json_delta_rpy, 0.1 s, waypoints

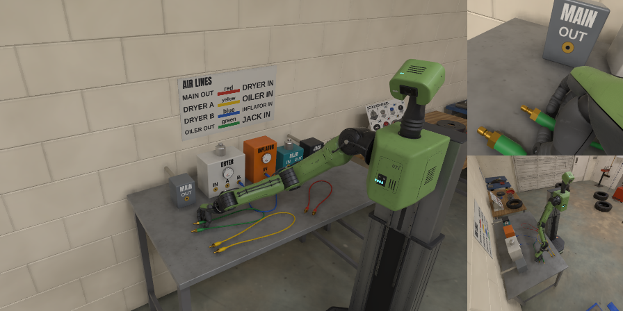R 472 -628 -3, 36 -10 -93, -15 -99 5, 12, tips 17 28 105, 17 67 107, 7 44 74, -10 40 66. Base. Camera 1108 466 986, -54 -71 -45, -80 60 0

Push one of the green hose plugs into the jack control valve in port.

{"arm": {"position": {"x": -0.9, "y": -1.1, "z": -1.7}, "rotation": {"roll": -0.3, "pitch": 0.2, "yaw": 0.2}, "grip": 0.07, "thumb": {"thumb_x": 0.0, "thumb_y": 4.0, "thumb_z": 1.1}, "index": {"index_x": 0.0, "index_y": -5.0, "index_z": 0.0}, "middle": {"middle_x": 0.0, "middle_y": 0.0, "middle_z": 0.1}, "ring": {"ring_x": 0.0, "ring_y": 0.1, "ring_z": -0.2}}, "base": {"forward": -0.6, "left": 0.0, "turn_left": 0.0}}
